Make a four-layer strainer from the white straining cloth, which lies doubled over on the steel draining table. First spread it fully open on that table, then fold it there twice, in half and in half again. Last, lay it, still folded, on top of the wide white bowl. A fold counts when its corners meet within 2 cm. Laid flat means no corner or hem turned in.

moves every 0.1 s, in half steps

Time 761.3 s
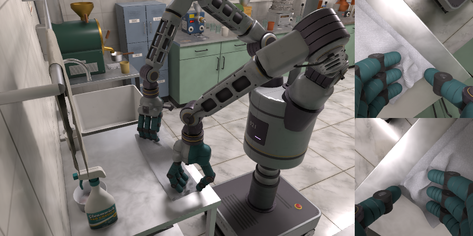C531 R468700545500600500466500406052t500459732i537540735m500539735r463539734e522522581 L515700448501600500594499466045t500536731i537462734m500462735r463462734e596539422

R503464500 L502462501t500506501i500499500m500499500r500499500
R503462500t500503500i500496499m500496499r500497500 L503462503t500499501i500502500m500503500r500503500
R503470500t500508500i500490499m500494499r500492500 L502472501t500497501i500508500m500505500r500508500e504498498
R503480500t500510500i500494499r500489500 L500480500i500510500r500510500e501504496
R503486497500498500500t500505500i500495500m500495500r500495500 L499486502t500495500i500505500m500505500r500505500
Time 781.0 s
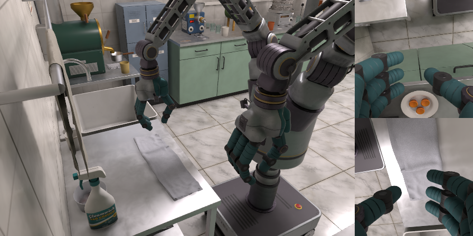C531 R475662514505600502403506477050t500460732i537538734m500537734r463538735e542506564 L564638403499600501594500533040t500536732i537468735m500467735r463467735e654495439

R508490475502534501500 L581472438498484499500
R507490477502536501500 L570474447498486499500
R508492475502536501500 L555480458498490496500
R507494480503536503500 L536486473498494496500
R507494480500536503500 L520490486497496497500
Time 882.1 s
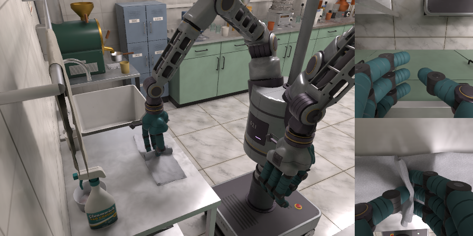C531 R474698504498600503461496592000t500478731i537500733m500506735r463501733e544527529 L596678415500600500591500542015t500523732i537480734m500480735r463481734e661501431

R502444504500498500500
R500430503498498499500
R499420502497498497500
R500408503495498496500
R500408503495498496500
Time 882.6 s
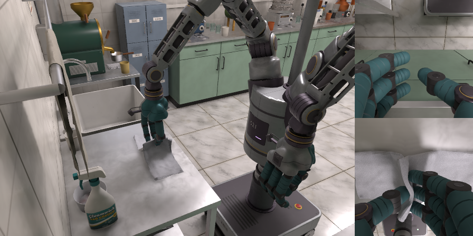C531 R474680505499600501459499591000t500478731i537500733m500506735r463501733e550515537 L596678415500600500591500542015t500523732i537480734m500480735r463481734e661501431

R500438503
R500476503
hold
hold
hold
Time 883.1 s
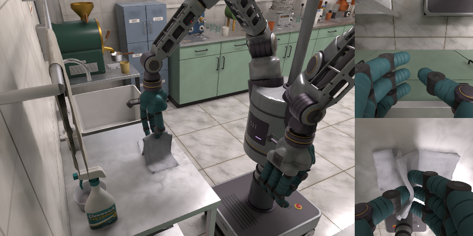C531 R474672504500600500459500591000t500478731i537500733m500506735r463500733e551511539 L596678415500600500591500542015t500523732i537480735m500480735r463481734e661501431

R502496504
hold
hold
hold
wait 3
R500482506485500493500
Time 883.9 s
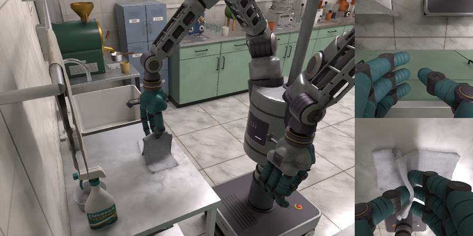C531 R474672505500600500459500591000t500478731i537500733m500506735r463500733e551511539 L596678415500600500591500542015t500523732i537480734m500480735r463481734e661501431

R499466510471500485500
R494456519462500483500
R496456517462500483500
R498458511462498483500
R499458507462498483500
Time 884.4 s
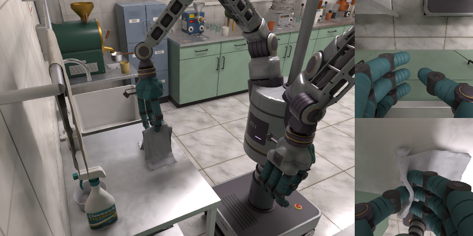C531 R474663506513595473460530587000t500478731i537500733m500506735r463500733e540507566 L596678415500600500591500542015t500523732i537480734m500480735r463481734e661501431

R498458509463500481500
R496454510463500481500
R498452509460500482500t500507498
R498450509460500482500
R498448509460500482500
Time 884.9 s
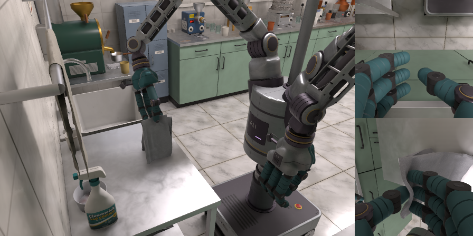C531 R474652506526580446466560572000t500478731i537500733m500507735r463500733e531510587 L596678415500600500591500542015t500523732i537480734m500480735r463481734e661501431

R499448507460500482500t500507497
R499456507465502483500
R500466506469502484500
R502478501476500487500
R503490497482500493500
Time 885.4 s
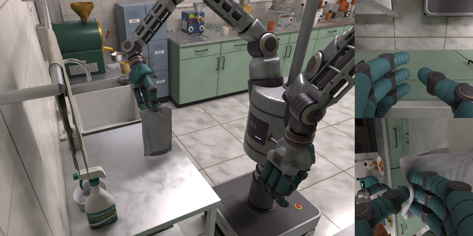C531 R474642507534559427475581554000t500478731i537500733m500507735r463500733e525517598 L596678415500600500591500542015t500523732i537480734m500480735r463481734e661501431

R509496487487500494500
R516498479490500494500
R519498466491500495500
R523498459491500498500
R527498447493500499500
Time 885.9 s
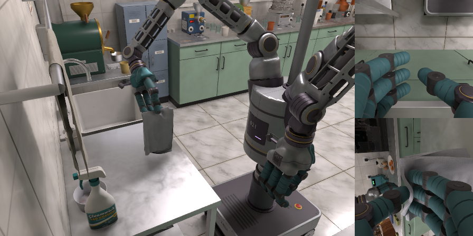C531 R477641499537551422478586546000t500478731i537500733m500507735r463500733e522521598 L596678415500600500591500542015t500523732i537480734m500480735r463481734e661501431

R534496439494502498500
R539496428494502498500
R541498422494500498500e496506462
R546498410494500498500
R551498404
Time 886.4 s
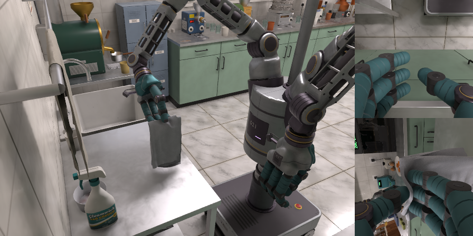C531 R487641479538546420481589541000t500478731i537500733m500507735r463500733e521522591 L596678415500600500591500542015t500523732i537480734m500480735r463481734e661501431

R553496403496502499500
R551494401
R552496400497502500500
R552496400
R552498400497502500500
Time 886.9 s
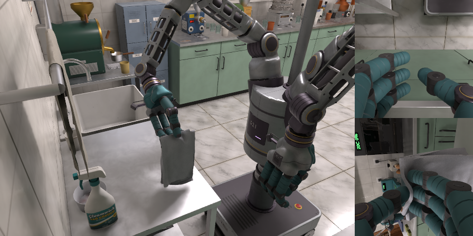C531 R500642452539544419482590540000t500478731i537500733m500507735r463500733e521524579 L596678415500600500591500542015t500523732i537480734m500480735r463481734e661501431

R552494400
R551496401
R552494400
R552496400499502502500e512514434
R547494406
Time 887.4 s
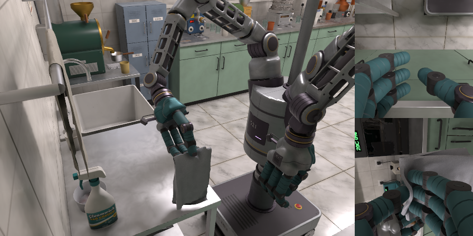C531 R513642424539542418482591538000t500478731i537500733m500507735r463500733e523527564 L596678415500600500591500542015t500523732i537480735m500480735r463481734e661501431

R531496442
R510494482
hold
hold
hold
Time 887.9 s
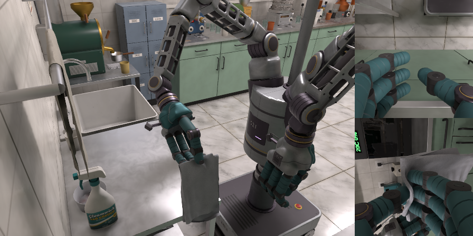C531 R517641417538542418482591538000t500478731i537500733m500507735r463500733e524528559 L596678415500600500591500542015t500523732i537480734m500480735r463481734e661501431

hold
hold
R500496500
hold
hold
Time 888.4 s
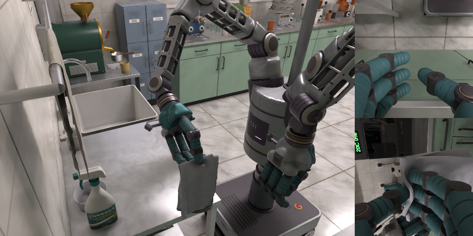C531 R517642416538542418482591538000t500478731i537500733m500507735r463500733e524528559 L596678415500600500591500542015t500523732i537480734m500480735r463481734e661501431

hold
R502496504
hold
hold
hold
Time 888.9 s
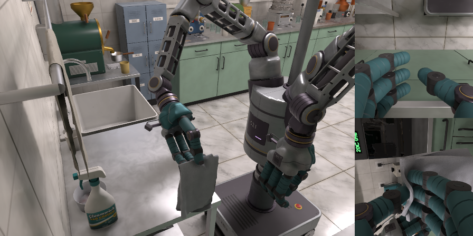C531 R517642416538542418482591538000t500478731i537500733m500507735r463500733e524528559 L596678415500600500591500542015t500523732i537480734m500480735r463481734e661501431

hold
hold
hold
hold
hold
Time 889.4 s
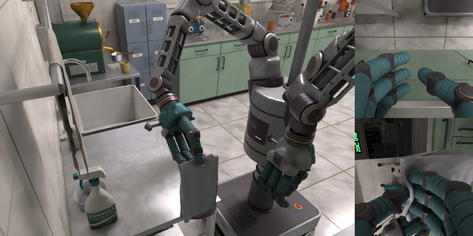C531 R517642416538542418482591538000t500478731i537500733m500507735r463500733e524528559 L596678415500600500591500542015t500523732i537480735m500480735r463481734e661501431

hold
hold
hold
hold
hold
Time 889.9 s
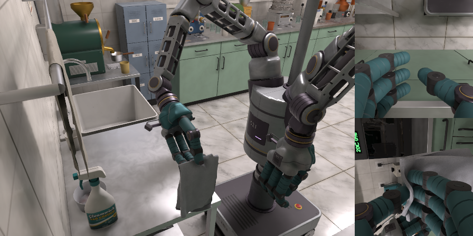C531 R517642416538542418482591538000t500478731i537500733m500507735r463500733e524528559 L596678415500600500591500542015t500523732i537480734m500480735r463481734e661501431

hold
hold
hold
hold
hold
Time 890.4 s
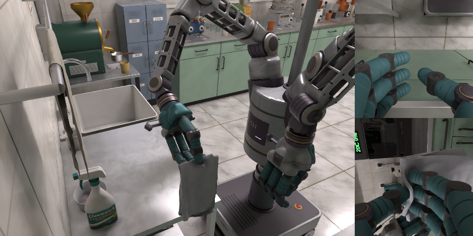C531 R517642416538542418482591538000t500478731i537500733m500507735r463500733e524528559 L596678415500600500591500542015t500523732i537480734m500480735r463481734e661501431

hold
hold
hold
R508530488
R515564473
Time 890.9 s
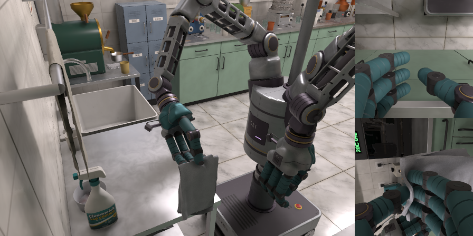C531 R517643415538543418482590539000t500478731i537500733m500507735r463500733e523529558 L597678415500600500591500542015t500523732i537480734m500480735r463481734e661501431

R518580470
R511572481
R505560494
R504550501
R502538504
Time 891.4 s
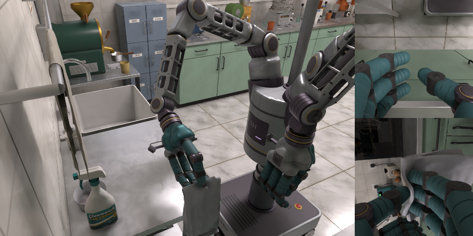C531 R520662410539542418482591538000t500478731i537500733m500507735r463500733e518544552 L596678415500600500591500542015t500523732i537480734m500480735r463481734e661501431

R499528510
R491520526
R482514545
R472510563
R468508573
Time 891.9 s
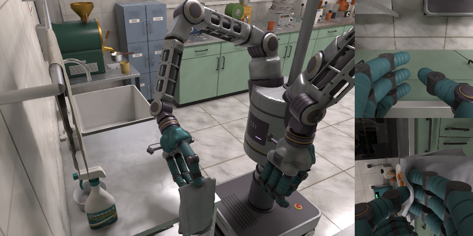C531 R516669418538542418482591538000t500478731i537500733m500507735r463500733e515547556 L596678415500600500591500542015t500523732i537480735m500480735r463481734e661501431

R467510575e488504529
R467512572
R469514569503498500500
R469514569504498501500
R469516569506498502500
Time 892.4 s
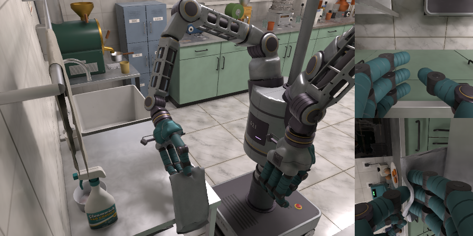C531 R507672436537544418481590540000t500478731i537500733m500507735r463500733e512546566 L596678415500600500591500542015t500523732i537480735m500480735r463481734e661501431

R468516570509498502500
R468516570510498504500
R469516569512500505500
R472518566512500505500
R474518560513498506500
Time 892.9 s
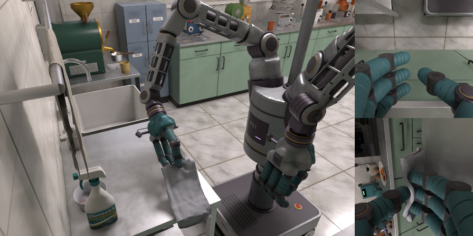C531 R499678454535552422478586547000t500479731i537500733m500507735r463500733e512542572 L596678415500600500591500542015t500523732i537480734m500480735r463481734e661501431

R474522557515498507500
R477524554516498506500
R477528554518500507500
R478526550519500509500e514484475
R480526544521500510500
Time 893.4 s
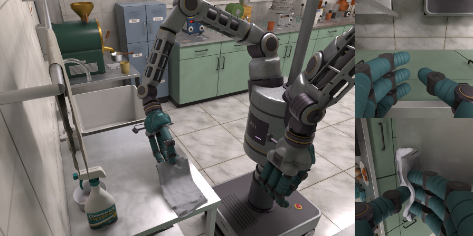C531 R492686469532564430473577558000t500479731i537500733m500507736r463500733e514538571 L596678415500600500591500542015t500523732i537480734m500480735r463481734e661501431

R483524538522498511500
R485526535522498511500
R488522529522500511500
R492520522521500510500
R494518519522500511500
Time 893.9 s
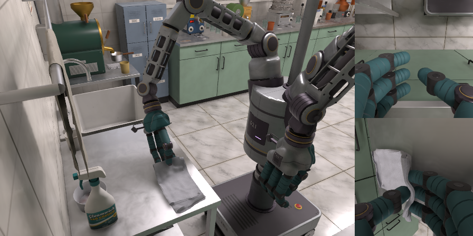C531 R488693477526578443467563570000t500479731i537500733m500507736r463500733e519534564 L596678415500600500591500542015t500523732i537480734m500480735r463481734e661501431

R494520516523500510500
R496516510521500510500
R498508506515500507500
hold
hold
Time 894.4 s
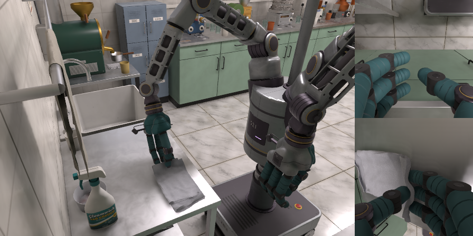C531 R487697480521586454464550578000t500479731i537500733m500507736r463500733e524531554 L596678415500600500591500542015t500523732i537480734m500480735r463481734e661501431

hold
hold
hold
hold
L480484499502512504500t500505500i500495500m500495500r500494500
L461474496502524510500t500511500i500489500m500489500r500489500
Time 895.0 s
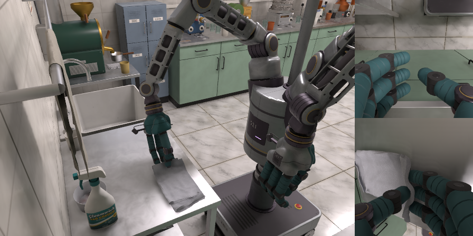C531 R487697480521587455464550579000t500479731i537500733m500507736r463500733e524531554 L595678415499600500592501539016t500524732i537479734m500479735r463480734e662501431

L451470495502530510500t500515500i500484500m500484500r500484500
L450474496502530510500t500518500i500482500m500482500r500482500
L449478498504530511500t500519500i500482500m500482500r500482500
L450482496502530513500t500516500i500485500m500485500r500484500
L450484499502530513500t500511500i500490500r500490500
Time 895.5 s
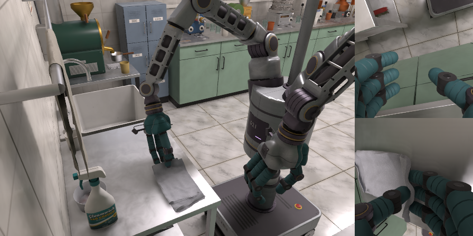C531 R487697480521587455464550579000t500479731i537500733m500507736r463500733e524531554 L581672414490599504599509512065t500547732i537455735m500454735r463454734e663502430

L449486501502530513500e508530467
L449490501504530511500
L449492501504530511500
L448494502504530514500
L448496505504530514500
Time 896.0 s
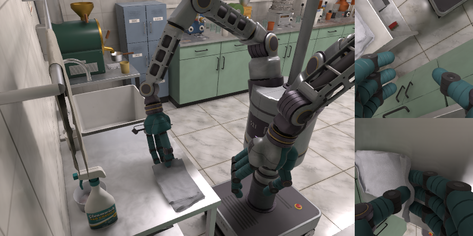C531 R487697480521587455464550579000t500479731i537500733m500507736r463500733e524531554 L567670414483598512597518484074t500553732i537450735m500450735r463450734e664510421

L446498504503530515500
L444502507503532515500
L442506508505532515500
L441510510507532517500
L440514511506534518500
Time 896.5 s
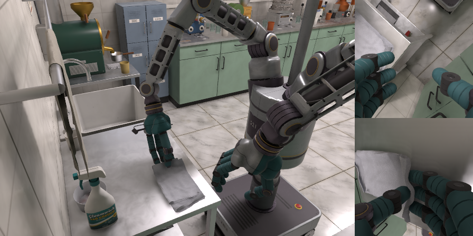C531 R487697480521587455464550579000t500479731i537500733m500507736r463500733e524531554 L552671415477595523585531457074t500553732i537450735m500450735r463450734e664525409

L439518513504534520500e490590444
L437520514504534517500e483596446
L437524514504532517500e477596451
L439528516504530517500
L443530517504526517500
